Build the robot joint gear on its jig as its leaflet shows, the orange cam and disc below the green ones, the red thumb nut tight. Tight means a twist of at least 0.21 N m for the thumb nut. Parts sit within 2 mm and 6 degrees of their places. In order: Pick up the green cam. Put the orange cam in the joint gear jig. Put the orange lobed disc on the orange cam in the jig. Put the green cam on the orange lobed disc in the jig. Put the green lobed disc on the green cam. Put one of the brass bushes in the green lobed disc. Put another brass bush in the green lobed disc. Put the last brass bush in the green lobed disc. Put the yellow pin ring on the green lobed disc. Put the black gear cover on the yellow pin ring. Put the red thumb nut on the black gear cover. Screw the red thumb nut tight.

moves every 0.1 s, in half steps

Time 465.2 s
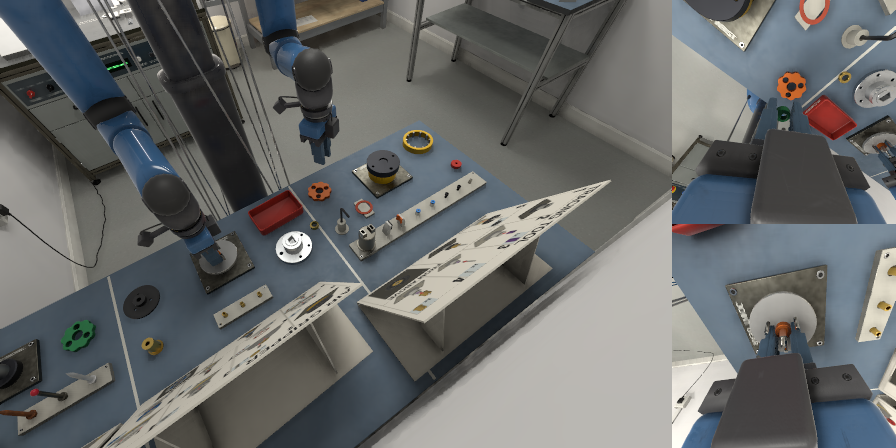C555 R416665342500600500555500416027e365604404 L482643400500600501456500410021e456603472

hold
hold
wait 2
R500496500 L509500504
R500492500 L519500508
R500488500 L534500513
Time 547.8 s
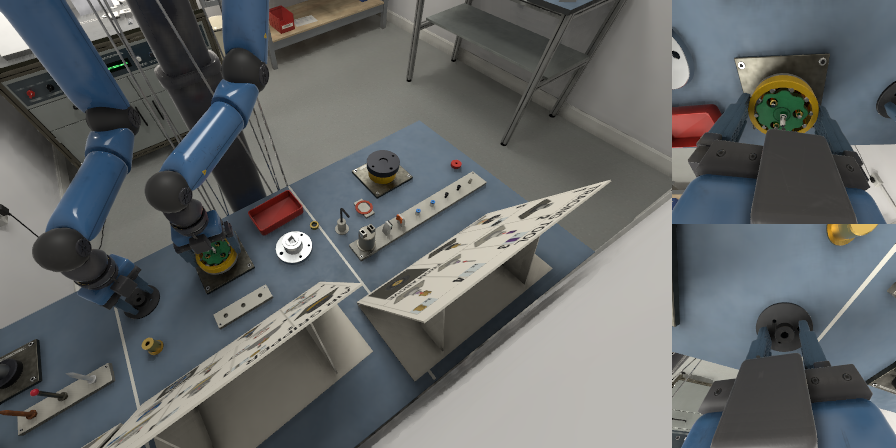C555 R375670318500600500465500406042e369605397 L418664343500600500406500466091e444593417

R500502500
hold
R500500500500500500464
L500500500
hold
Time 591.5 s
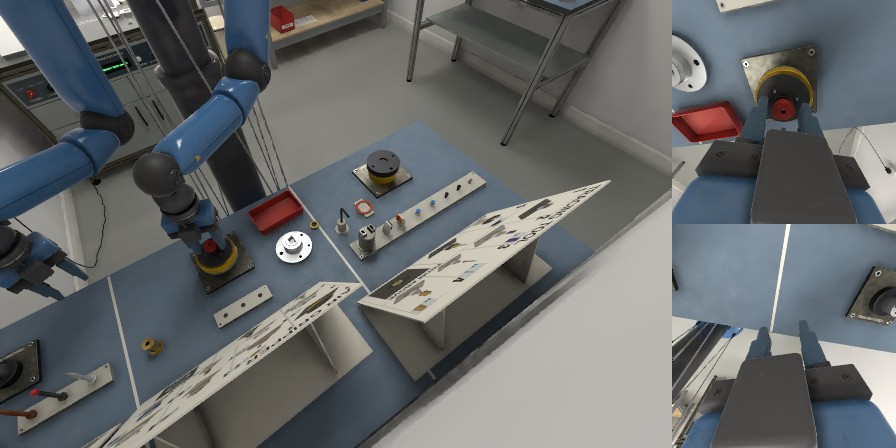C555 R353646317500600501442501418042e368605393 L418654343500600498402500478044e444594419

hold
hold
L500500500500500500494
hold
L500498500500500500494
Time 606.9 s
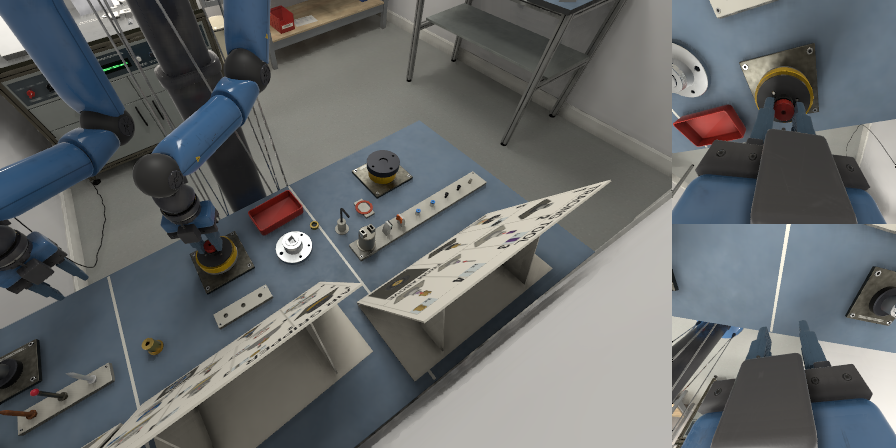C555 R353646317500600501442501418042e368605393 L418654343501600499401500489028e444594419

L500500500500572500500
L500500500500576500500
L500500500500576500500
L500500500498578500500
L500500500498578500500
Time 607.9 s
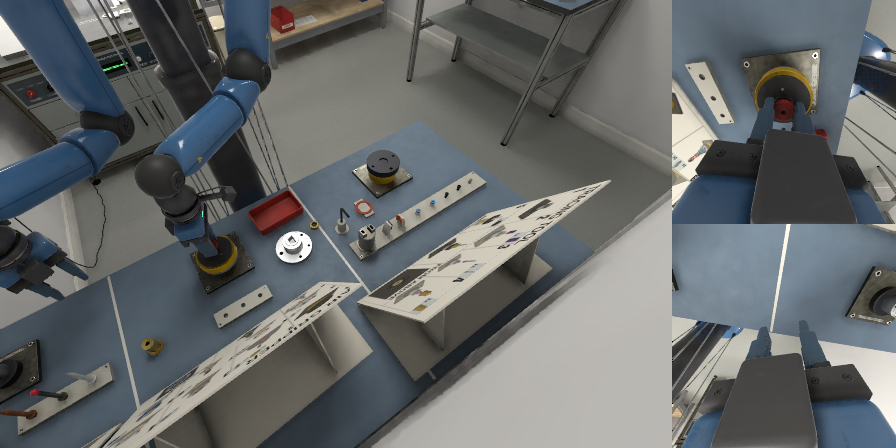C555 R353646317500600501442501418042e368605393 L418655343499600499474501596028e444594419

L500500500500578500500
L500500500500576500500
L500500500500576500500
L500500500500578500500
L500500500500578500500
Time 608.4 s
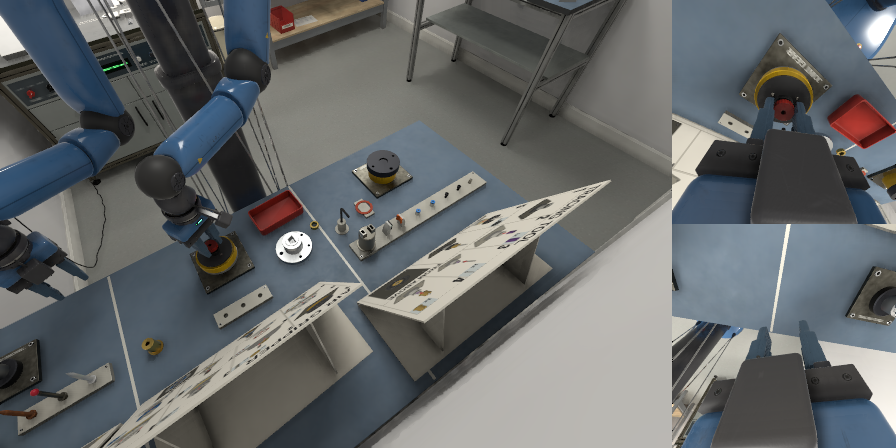C555 R353646317500600501442501418042e368605393 L418655343498600500553501585028e444594418

L500500500500576500500
L500500500500578500500
L500500500500578500500
L500500500500576500500
L500500500500560500500
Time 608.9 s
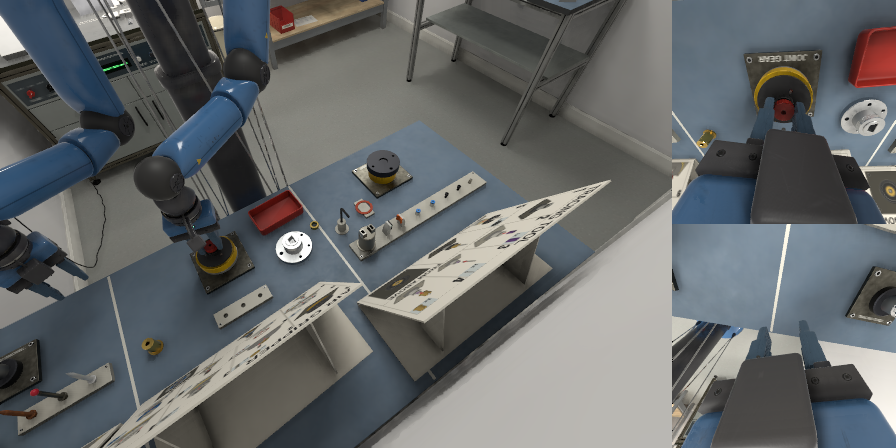C555 R353646317500600501442501418042e368605393 L418655343499600501596501528028e444593418

L500498500500528500500
hold
hold
L500500500500500500516
hold
hold
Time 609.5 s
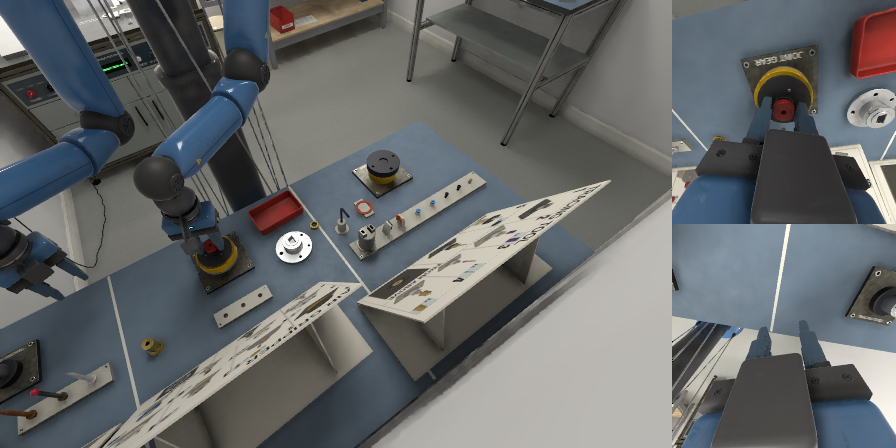C555 R353646317500600501442501418042e368605393 L418655343499600501598501522042e444593418

hold
hold
hold
L500498502498500500500
hold
L500500500498500498500
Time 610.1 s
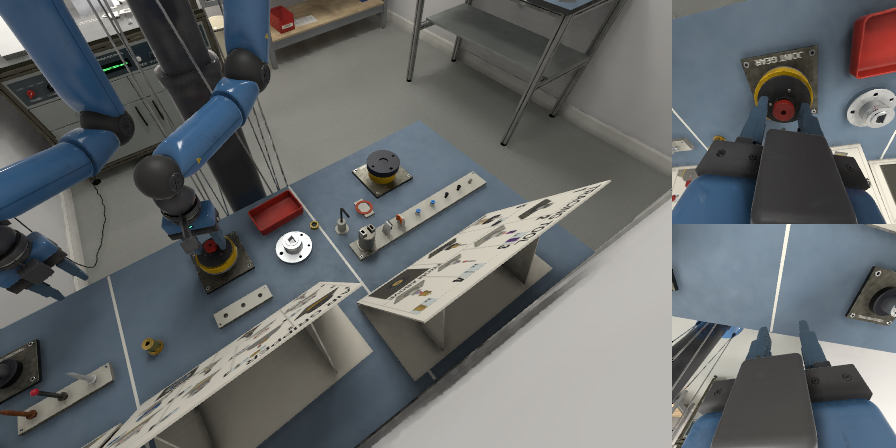C555 R353646317500600501442501418042e368605393 L418654343499600501598501522044e444594418

hold
L500498500498500500500
hold
L500500500
L500500500500492500500
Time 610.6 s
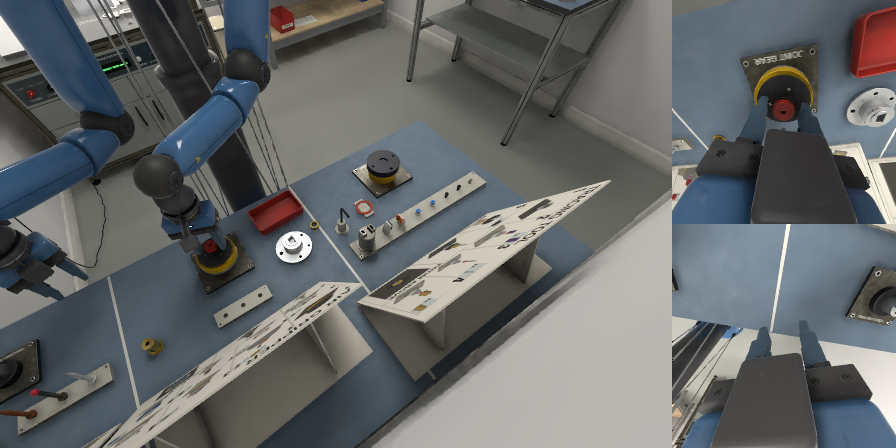C555 R353646317500600501442501418042e368605393 L418655343500600499597500523044e444594419

L500500500500454500500
L500498500500416500500
L500498500500398500500
L500500500500394502500
L500500500500394502500
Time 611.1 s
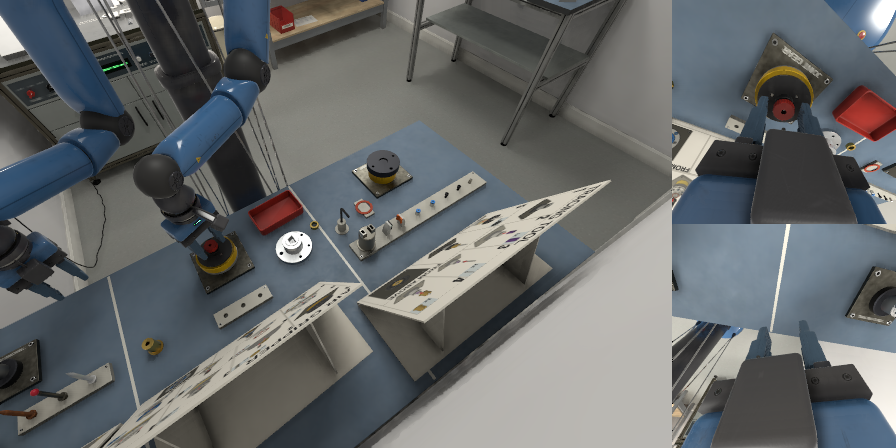C555 R353646317500600501442501418042e368605393 L418655343500600499548501588044e444594419

L500500500500394500500
L500498500500394500500
L500498500500396500500
L500500500500396500500
L500500500500394500500
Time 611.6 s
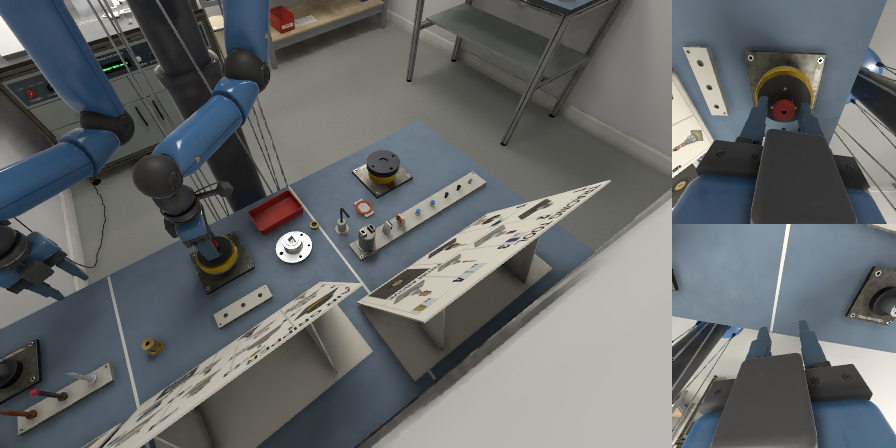C555 R353646317500600501442501418042e368605393 L418654343500600499451501587044e444594419

L500500502500394502500
L500500502500394502500
L500500500500394500500
L500498500500394500500
L500498500500396502500
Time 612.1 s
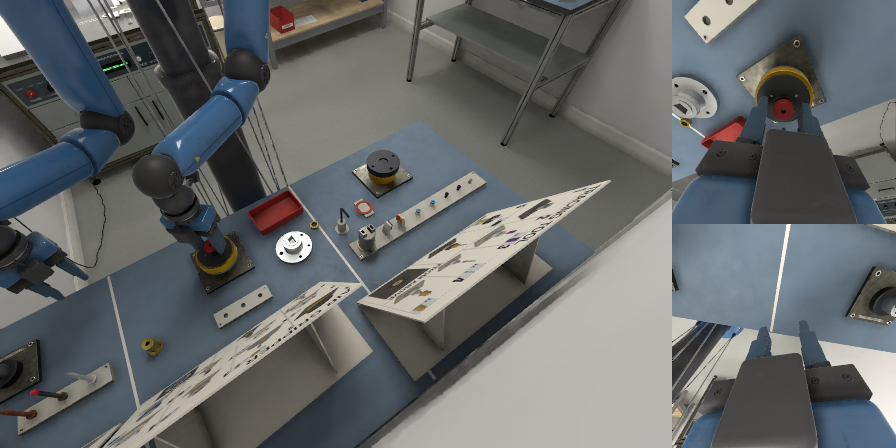C555 R353646317500600501442501418042e368605393 L418654343500600499401501513044e444594419

L500500500500424502500
L500500500500466500500
hold
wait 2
L500500500500500500494
hold
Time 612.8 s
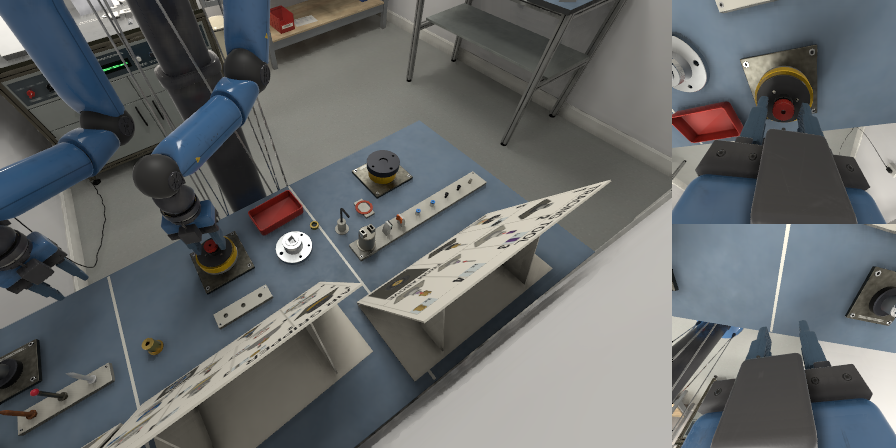C555 R353646317500600501442501418042e368605393 L418655343500600499402500478044e444594419

hold
hold
L502500500500500500494
hold
L500498502500500500494
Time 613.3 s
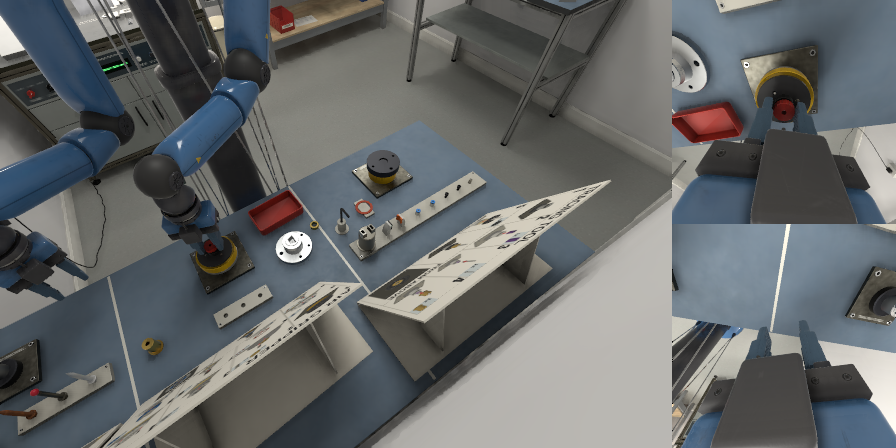C555 R353646317500600501442501418042e368605393 L418655343500600499402500478029e444594419

hold
L500498502500500500494
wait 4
L500498500
hold
hold
L500498500502508500500
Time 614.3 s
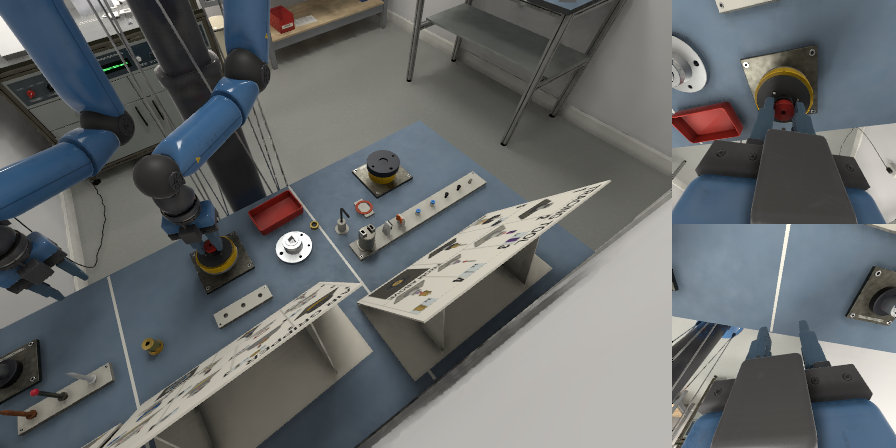C555 R353646317500600501442501418042e368605393 L418655343500600499402500479028e444594419

L500500500502536500500
L500500500500564500500
L500500500500576500500
L500500500500578500500
L500500500500578500500
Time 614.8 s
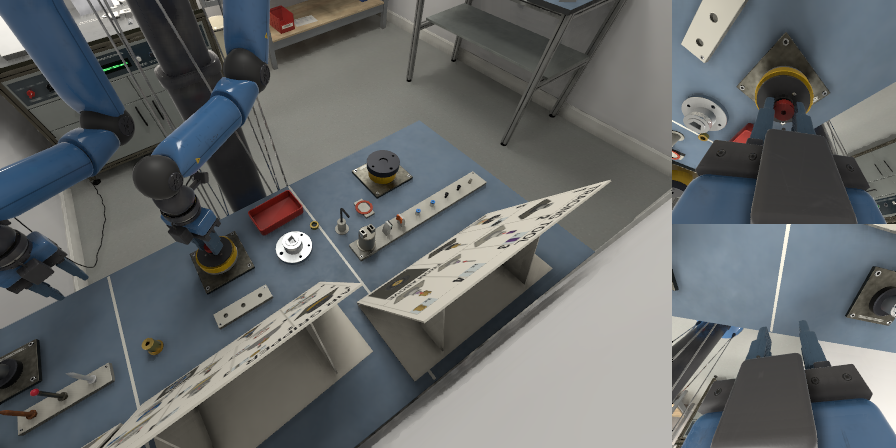C555 R353646317500600501442501418042e368605393 L418655343500600500409500541028e444594418

L500500500500578500500
L500500500500576500500
L500500500500576500500
L500500500500578500500
L500500500500578500500
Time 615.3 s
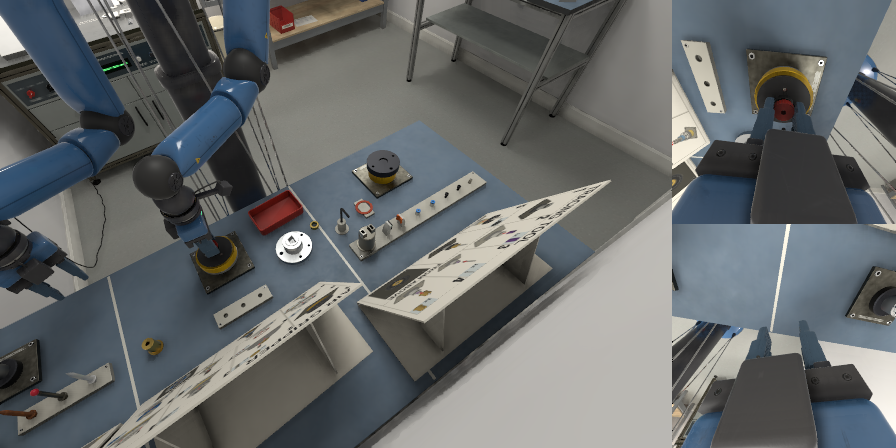C555 R353646317500600501442501418042e368605393 L418655343500600500461500592028e444594418

L500500500500576500500
L500500500500576500500
L500500500500578500500
L500500500500578500500
L500500500500578500500
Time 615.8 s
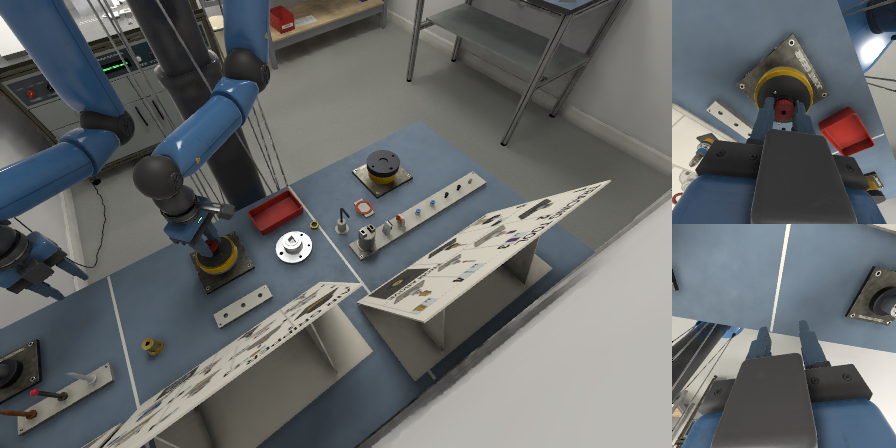C555 R353646317500600501442501418042e368605393 L418655343500600500534500594028e444594418

L500500500500576500500
L500500500500576500500
L500500500500578500500
L500500500500578500500
L500500500500578500500
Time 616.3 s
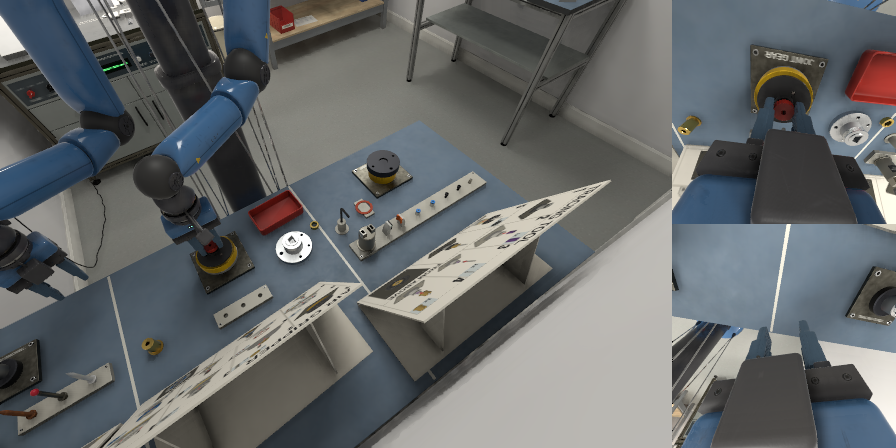C555 R353646317500600501442501418042e368605393 L418655343500600500589500546028e444594419

L500500500500570500500
L500500500500540500500
L500498500500512500500
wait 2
L500500500500500500516
hold
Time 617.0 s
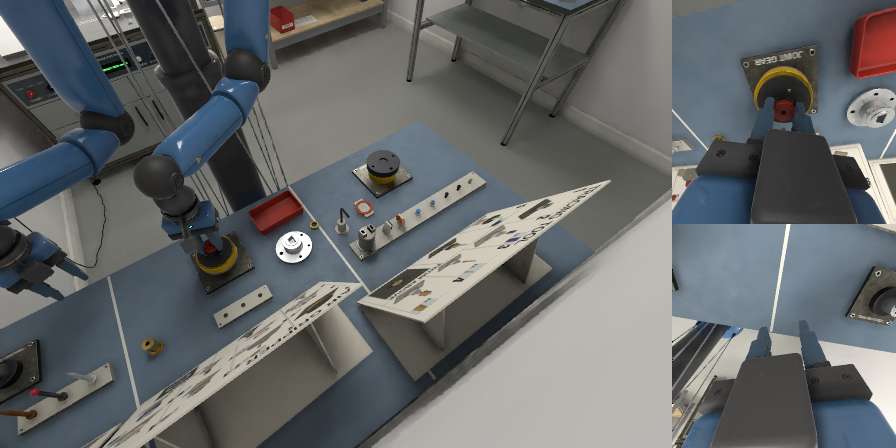C555 R353646317500600501442501418042e368605393 L418655343500600500598500522028e444594419

hold
hold
hold
hold
hold
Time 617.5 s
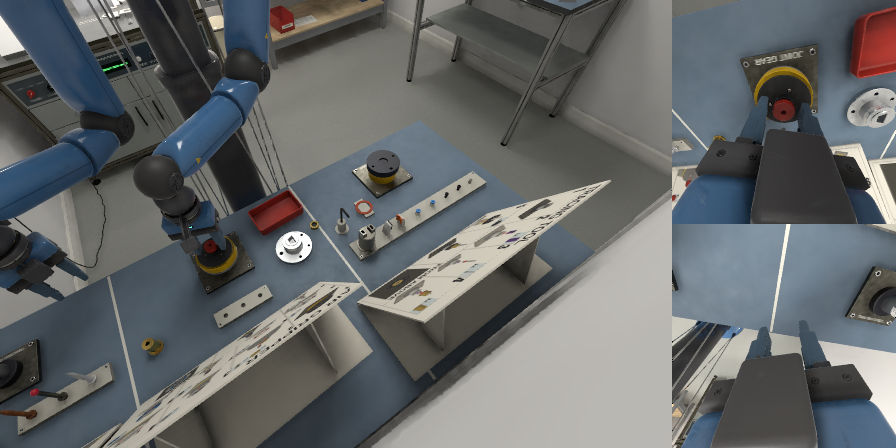C555 R353646317500600501442501418042e368605393 L418655343500600500598500522044e444594419

L500498502500490500500
L500498502500450500500
L500500500500412500500
L500500498500398500500
L500500498500394500500
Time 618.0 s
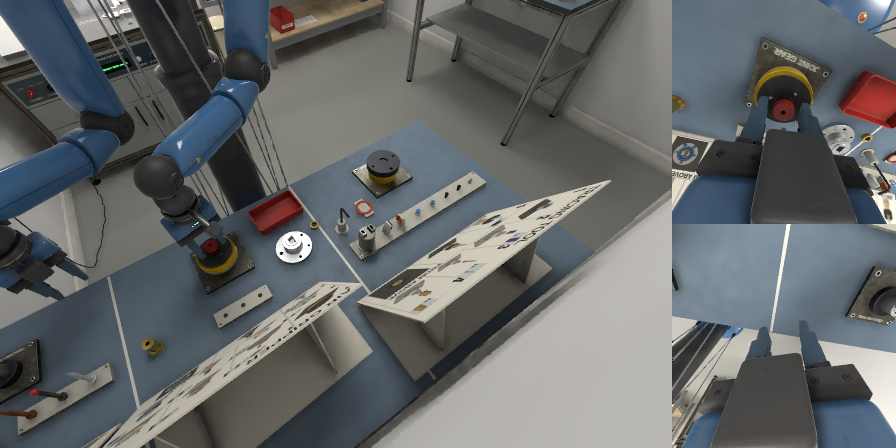C555 R353646317500600501442501418042e368605393 L418655343500600500571500570044e444594419

L500500500500394500500
L502500500500394500500
L500498502500394500500
L500498502500394502500
L500500500500396502500
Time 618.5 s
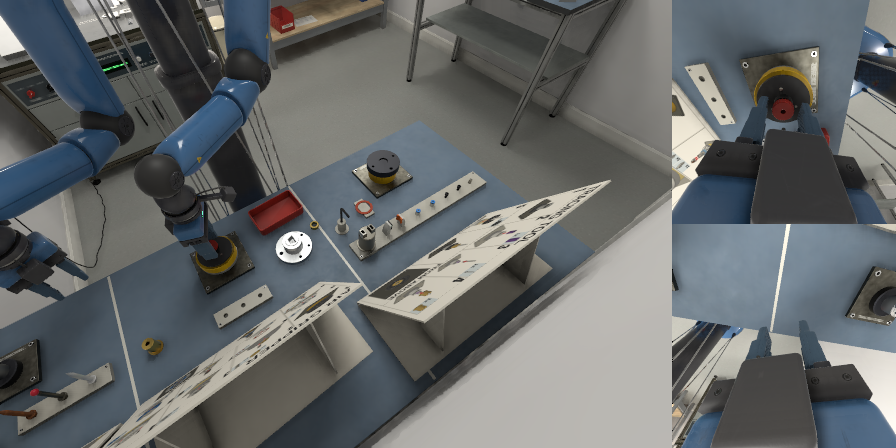C555 R353646317500600501442501418042e368605393 L418655343499600499467500594044e444594419

L500500498500396500500
L500500500500394500500
L500500500500394500500
L500498500500394500500
L500498500500394500500
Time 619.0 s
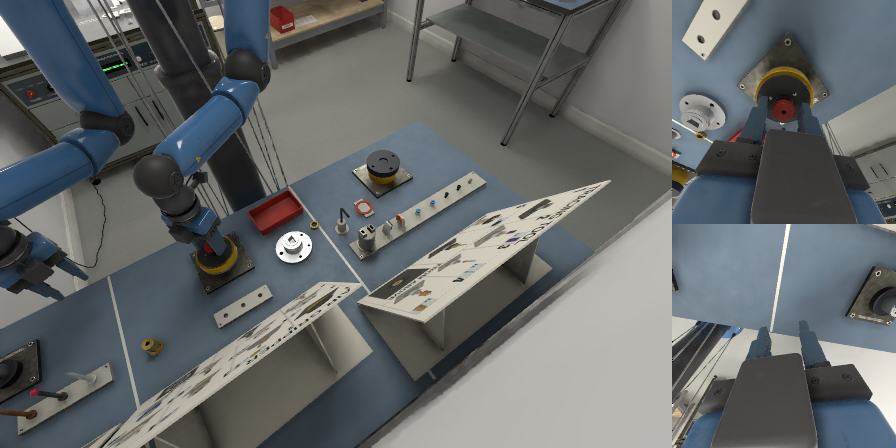C555 R353646317500600501442501418042e368605393 L418655343500600499402501521044e444594419

L500500500500396502500
L500500500500426502500
L500500500500470500500
hold
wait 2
L500498502500500500494
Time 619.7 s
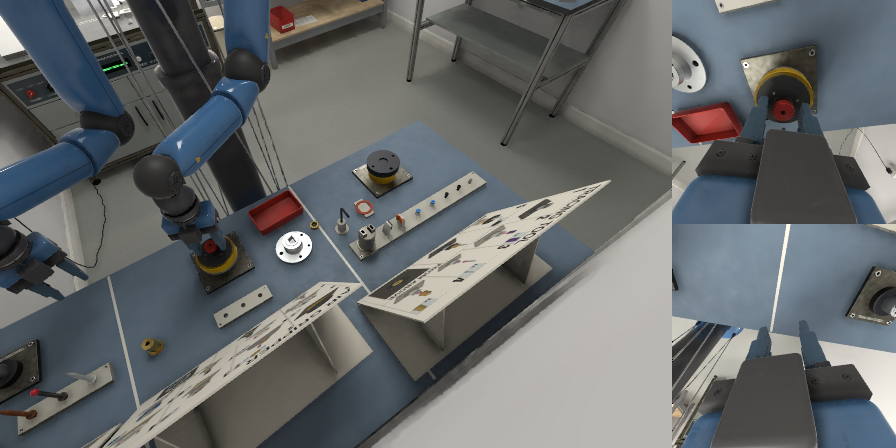C555 R353646317500600501442501418042e368605393 L418655343500600499402500478044e444594419

hold
hold
L500500500
L500500500500502500494
hold
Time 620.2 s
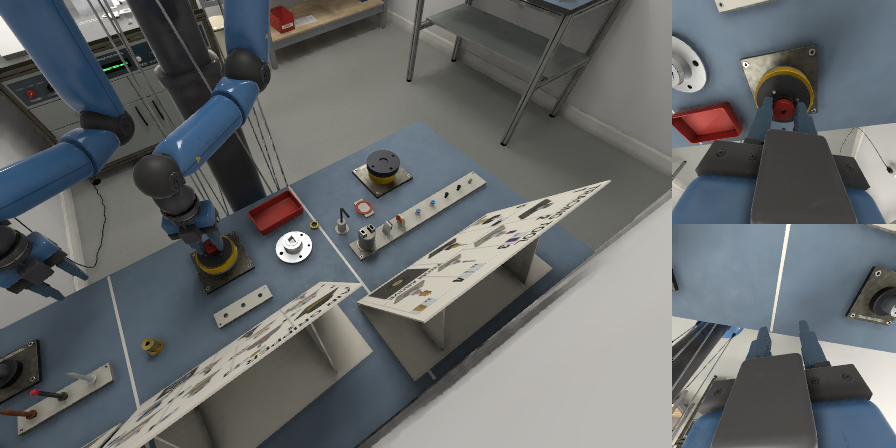C555 R353646317500600501442501418042e368605393 L418655343500600499402500479032e444594419

L500500500500500500494
hold
L500500500500500500494
hold
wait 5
L500500500500510500500
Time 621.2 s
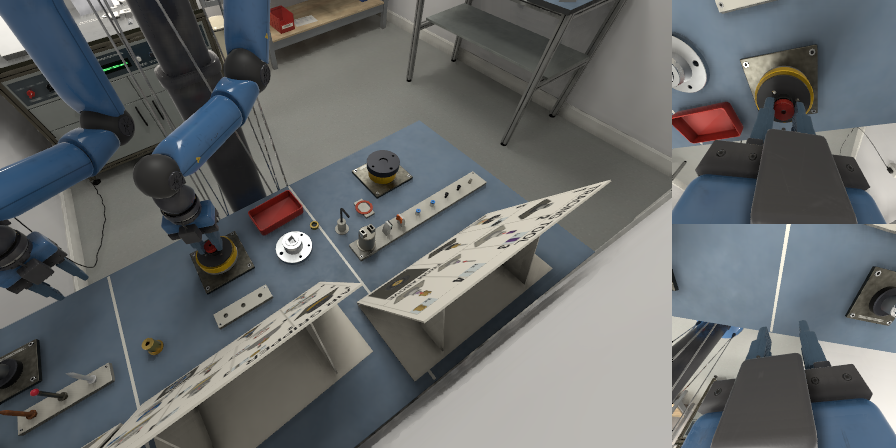C555 R353646317500600501442501418042e368605393 L418655343500600499402500479028e444594419

L500500500500540500500
L500500500500566500500
L500500500500576500500
L500500500500576500500
L500500500500576500500
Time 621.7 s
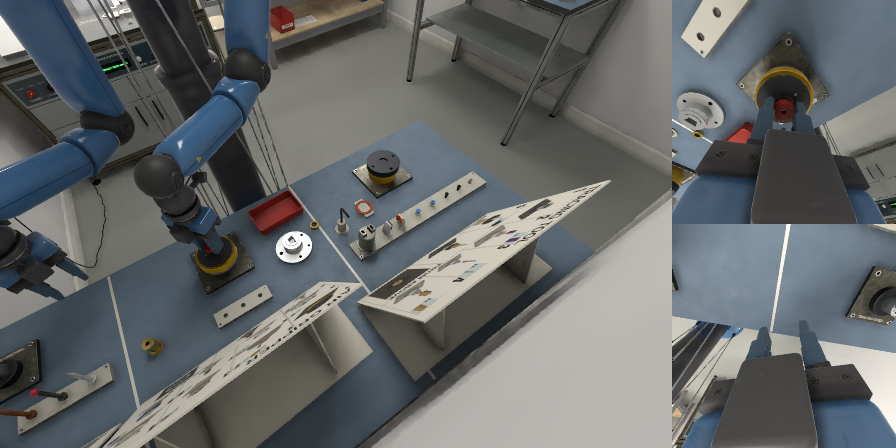C555 R353646317500600501442501418042e368605393 L418655343500600499406500535028e444594419

L500500500500578500500
L500500500500578500500
L500500500500578500500
L500500500500578498500
L500500500500578498500
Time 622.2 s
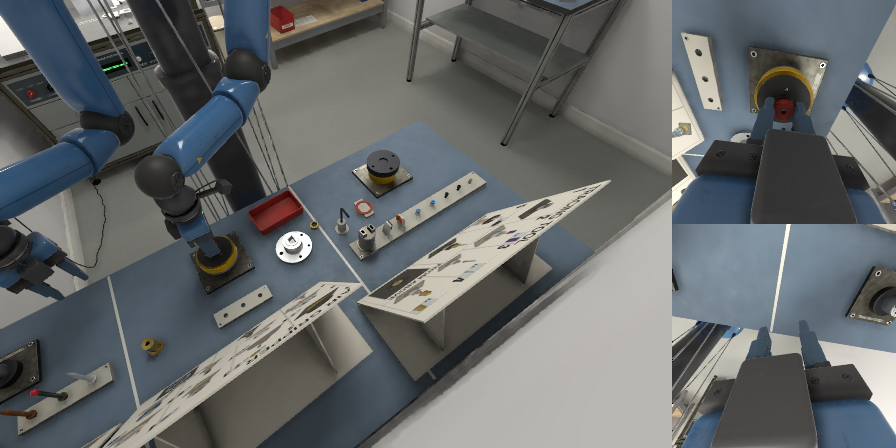C555 R353646317500600501442501418042e368605393 L418655343499600500449500586028e444594419

L500500500500578500500
L500500500500570500500
L500500500500552500500
L500500500500534500500
L500500500500528500500
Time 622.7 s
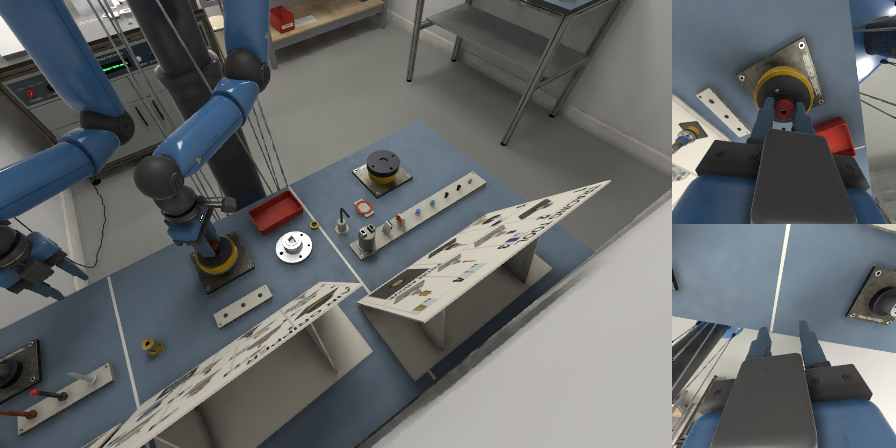C555 R353646317500600501442501418042e368605393 L418655343500600500510500600028e444594418

L500500500500526500500
L500500500498526500500
L500500500498526500500
L500500500500526500500
L500500500500528500500
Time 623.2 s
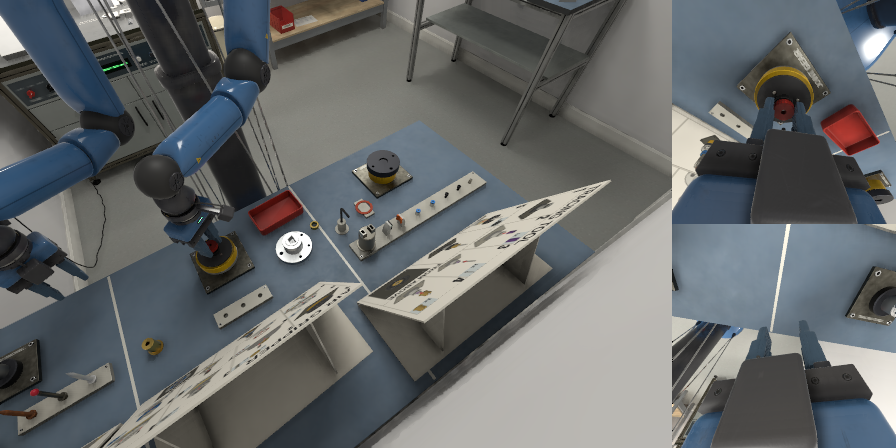C555 R353646317500600501442501418042e368605393 L418655343500600500533500594029e444594419

L500500500500494500500
hold
hold
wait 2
L500500500500500500516
hold
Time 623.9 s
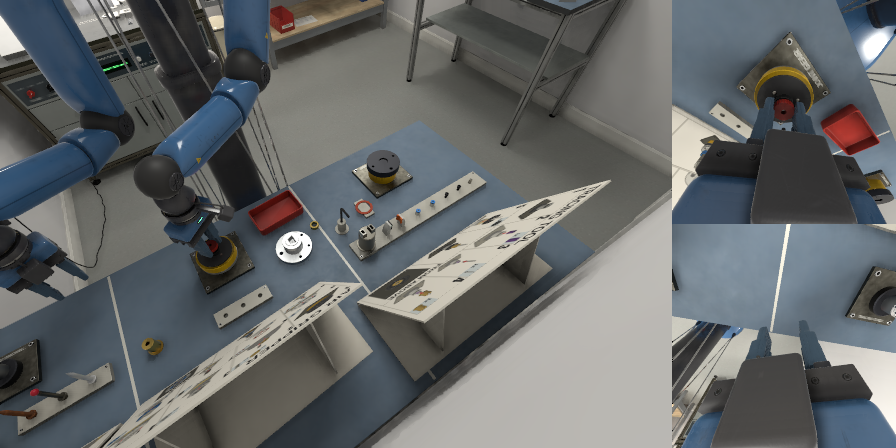C555 R353646317500600501442501418042e368605393 L418655343500600500531500595028e444594419

hold
hold
hold
hold
hold
L500498500500488500500
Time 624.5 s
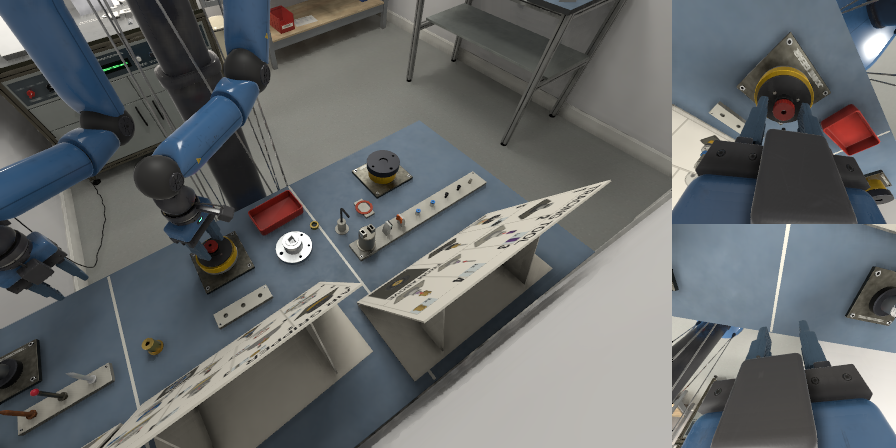C555 R353646317500600501442501418042e368605393 L418655343500600500531500595044e444594419

L500498500500454500500
L500500502500424500500
L500500502500412500500
L500500500500420500500
L500500500500456500500
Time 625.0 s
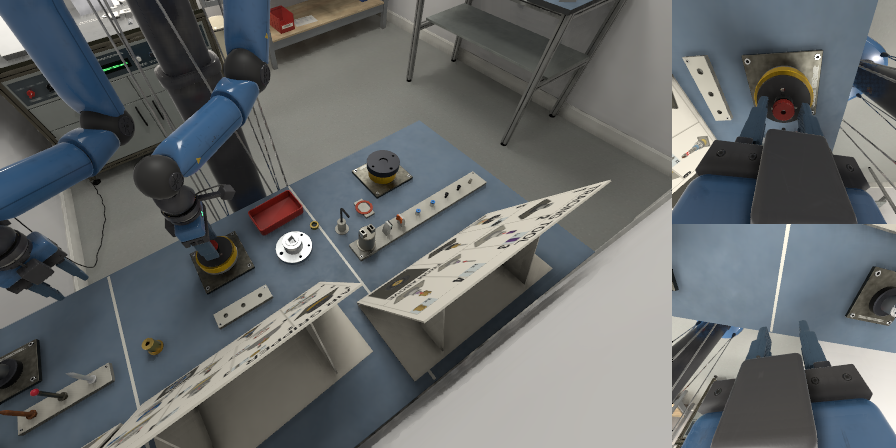C555 R353646317500600501442501418042e368605393 L418655343500600500468500595044e444594419

L500500500500488500500
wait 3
L500498500500500500460
L500498500500500500460
L500500500500500500460
L500500500500500500460
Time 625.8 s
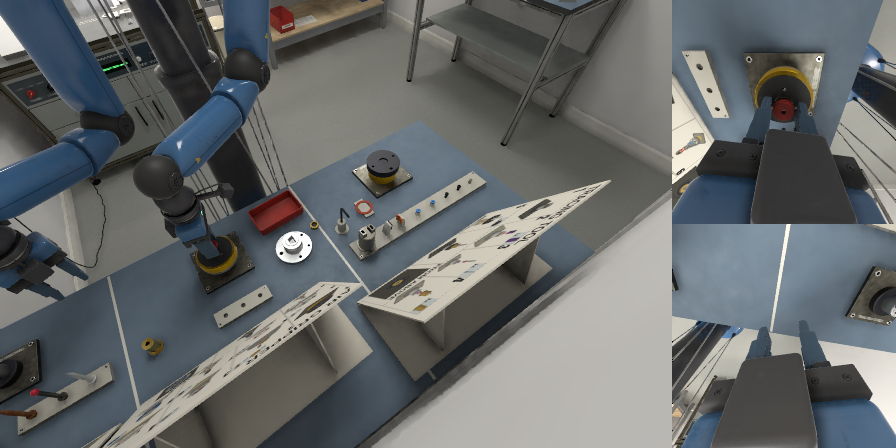C555 R353646317500600501442501418042e368605393 L418655343500600500463500593030e444594419

L500500500500500500490
L500500500500500500490
L500500500500500500490
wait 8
L500500500500502500500
L500500500500510500500
L500500500500520500500
L500500500500520500500
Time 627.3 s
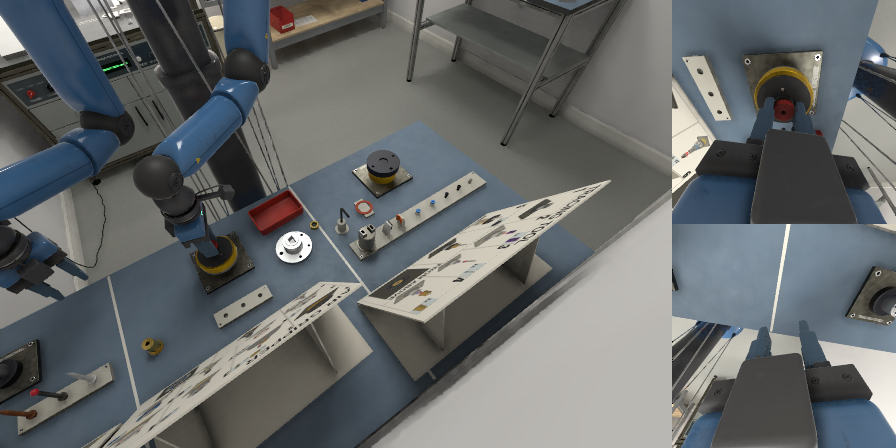C555 R353646317500600501442501418042e368605393 L418655343500600500470500595029e444594418

L500500500500514500500
L500500500500510500500
L500500500500508500500
L500500500500508500500
L500500500500508500500
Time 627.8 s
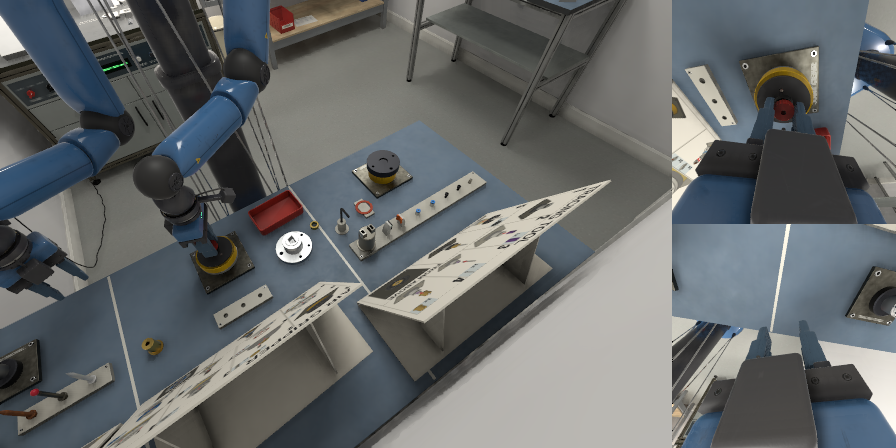C555 R353646317500600501442501418042e368605393 L418655343500600500479500598028e444594418

L500500500500508500500
L502500500500510500500
L502500500500510500500
L500500500500496500500
L500500500500494500500
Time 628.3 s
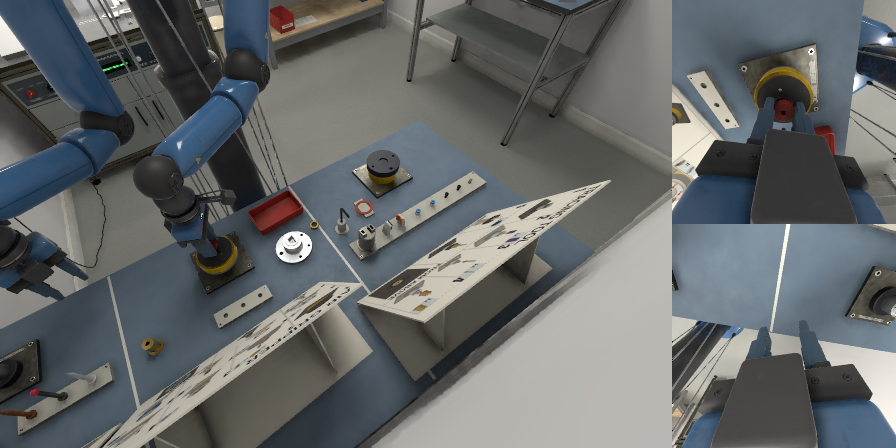C555 R353646317500600501442501418042e368605393 L418655343500600500483500599028e444594418

hold
hold
hold
L500500500500500500516
hold
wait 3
